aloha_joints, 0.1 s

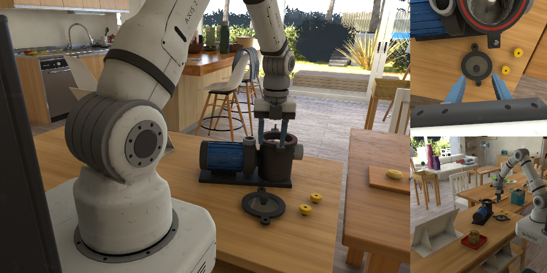R joints 11 33 107 0 39 -32, 565 -98 205, 0 0 -100, 36 -93 0, 50. Torso joints 585. Base. Camera -240 -296 528, 83 43 -36, 46 -89 1
[0.191, 0.577, 1.875, -0.002, 0.689, -0.555, 0.46, 0.585, 0.000, 0.000, 0.000]

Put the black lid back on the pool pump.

[0.210, 0.635, 1.972, -0.006, 0.540, -0.571, 0.46, 0.585, 0.000, 0.000, 0.000]
